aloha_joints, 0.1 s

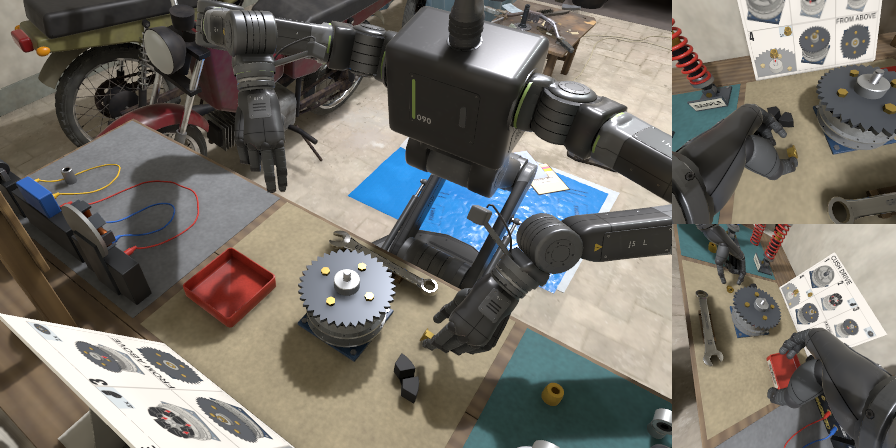R joints 121 48 -81 106 98 -73 18, 509 -123 191, -1 0 -100, 71 70 -1, 58, tips 15 11 124, 24 83 126, 6 83 125, -10 40 66, -21 39 60. L joints 109 70 -99 119 68 -46 77, 533 219 42, 6 -49 -87, -99 -15 2, 22, tips 15 -21 125, 15 -72 125, 7 -43 74, -10 -40 66, -21 -39 60. Torso joints 149. Base. Camera 976 347 713, -57 -42 -70, -59 81 0
[1.901, 1.230, -1.721, 2.080, 1.186, -0.805, 1.345, 0.23, 0.015, -0.021, 0.125, 0.015, -0.072, 0.125, 0.007, -0.043, 0.074, -0.010, -0.040, 0.066, -0.021, -0.039, 0.060, 2.106, 0.831, -1.414, 1.851, 1.707, -1.267, 0.311, 0.60, 0.015, 0.011, 0.124, 0.024, 0.083, 0.126, 0.006, 0.083, 0.125, -0.010, 0.040, 0.066, -0.021, 0.039, 0.060, 0.149, 0.000, 0.000, 0.000]

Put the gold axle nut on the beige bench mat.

[1.847, 1.272, -1.727, 2.051, 1.261, -0.644, 1.240, 0.22, 0.015, -0.021, 0.124, 0.015, -0.072, 0.125, 0.006, -0.044, 0.073, -0.010, -0.041, 0.066, -0.021, -0.039, 0.060, 2.106, 0.830, -1.414, 1.850, 1.707, -1.267, 0.311, 0.60, 0.015, 0.011, 0.124, 0.024, 0.083, 0.126, 0.006, 0.083, 0.125, -0.010, 0.041, 0.066, -0.021, 0.039, 0.060, 0.149, 0.000, 0.000, 0.000]
